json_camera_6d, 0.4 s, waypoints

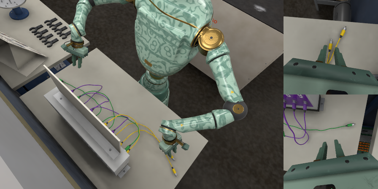R -384 -176 1024, -24 77 60, -92 -37 11, 24. L 159 305 908, 19 74 64, -79 51 -35, 25. Base. Camera 982, 9 -49 -87
{"right": {"position": [-0.384, -0.176, 1.024], "rotation": [-0.308, 0.523, -0.795, -0.921, -0.372, 0.113], "gripper": 0.024}, "left": {"position": [0.159, 0.305, 0.908], "rotation": [0.584, 0.442, -0.681, -0.789, 0.507, -0.347], "gripper": 0.025}, "base": [0.000, 0.000, 0.000]}

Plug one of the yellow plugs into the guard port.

{"right": {"position": [-0.421, -0.160, 1.034], "rotation": [-0.650, 0.281, -0.706, -0.645, -0.695, 0.317], "gripper": 0.024}, "left": {"position": [0.158, 0.309, 0.914], "rotation": [0.587, 0.444, -0.677, -0.789, 0.502, -0.355], "gripper": 0.025}, "base": [0.000, 0.000, 0.000]}
